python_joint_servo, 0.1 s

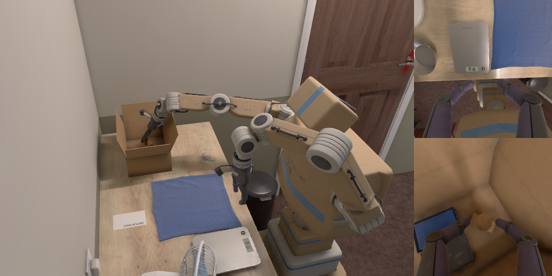R joints 105 24 -142 19 -51 31 -136, 637 -552 69, 43 -25 -86, -51 -86 0, 46, tips 0 -32 145, 0 31 146. L joints 155 -3 -123 88 -55 62 -88, 365 75 226, 0 0 -100, 0 -100 0, 42, tips 0 34 147, 0 -24 147. Torso joints 366. Camera 672 838 1071, -20 -78 -59, -97 23 1
right.servo_j([1.834, 0.419, -2.478, 0.328, -0.896, 0.533, -2.366])
right.gripper.move(0.046)
right.move_thumb(0.000, -0.032, 0.145)
right.move_index(0.000, 0.031, 0.146)
left.servo_j([2.705, -0.044, -2.154, 1.535, -0.964, 1.081, -1.543])
left.gripper.move(0.042)
left.move_thumb(0.000, 0.034, 0.147)
left.move_index(0.000, -0.024, 0.147)
torso.move(0.366)

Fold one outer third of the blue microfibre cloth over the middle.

right.servo_j([1.836, 0.418, -2.483, 0.328, -0.897, 0.537, -2.364])
right.move_thumb(0.000, -0.032, 0.146)
left.gripper.move(0.031)
left.move_thumb(0.000, 0.026, 0.146)
left.move_index(0.000, -0.022, 0.147)
